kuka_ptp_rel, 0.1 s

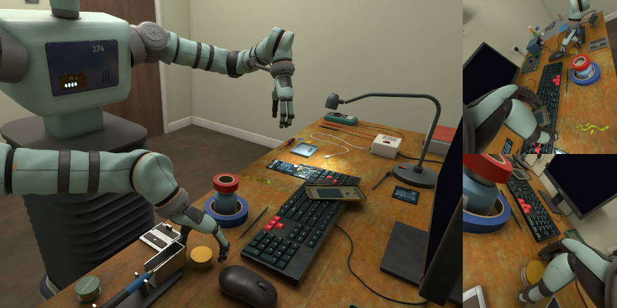R joints 70 42 -73 89 59 -58 66, 578 -75 23, -1 0 -100, 91 42 0, 67, tips 12 -1 105, 18 79 105, 3 79 105. L joints 53 65 -23 99 108 -95 24, 544 283 207, -8 6 -99, -76 64 10, 50, tips 12 -8 105, 17 -71 105, 3 -71 105. Torso joints 205. Camera 873 -407 456, -52 74 -43, 81 59 4

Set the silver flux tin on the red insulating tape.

R: PTP_REL {A1 -0.10, A2 -0.08, A3 -0.02, A4 -0.16, A5 -0.13, A6 0.15, A7 -0.08}
R: GRIP(52.0)
R: SET_thumb({thumb_x 0.0, thumb_y 4.7, thumb_z 0.0})
R: SET_index({index_x 0.0, index_y -5.1, index_z 0.0})
R: SET_middle({middle_x 0.0, middle_y -4.7, middle_z 0.0})
L: GRIP(50.6)
